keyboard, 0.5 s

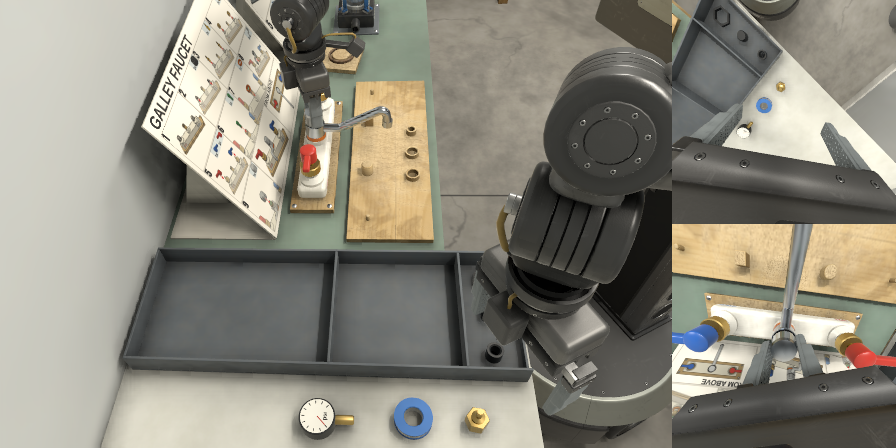R -86 656 777, 0 100 0, 29 0 -96, 33. L 147 522 242, 0 100 0, 43 0 -90, 110. Camera 761, -5 78 62, 100 7 0

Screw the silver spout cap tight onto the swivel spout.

R> d1 f1 s1 q27 z13
